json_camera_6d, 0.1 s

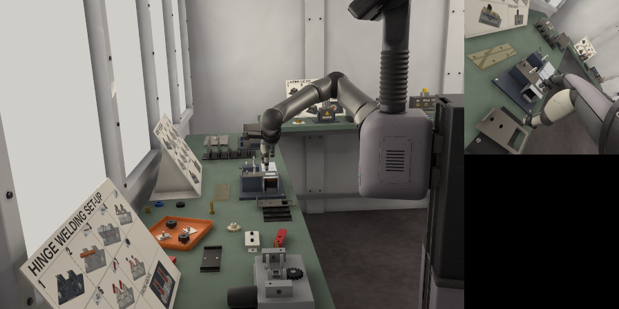R 117 33 1474, 2 96 27, 2 -27 96, 64, tips 12 1 104, 20 78 105, 5 78 105, -9 34 55. Base. Camera 1403, -5 -97 -25
{"arm": {"position": [0.117, 0.033, 1.474], "rotation": [-1.000, 0.011, 0.025, 0.021, -0.275, 0.961], "gripper": 0.064, "thumb": [0.012, 0.001, 0.104], "index": [0.020, 0.078, 0.105], "middle": [0.005, 0.078, 0.105], "ring": [-0.009, 0.034, 0.055]}, "base": [0.000, 0.000, 0.000]}

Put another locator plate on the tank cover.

{"arm": {"position": [0.128, 0.083, 1.454], "rotation": [-0.999, 0.038, 0.033, 0.022, -0.260, 0.965], "gripper": 0.064, "thumb": [0.012, 0.001, 0.104], "index": [0.020, 0.077, 0.105], "middle": [0.005, 0.078, 0.105], "ring": [-0.009, 0.034, 0.055]}, "base": [0.000, 0.000, 0.000]}
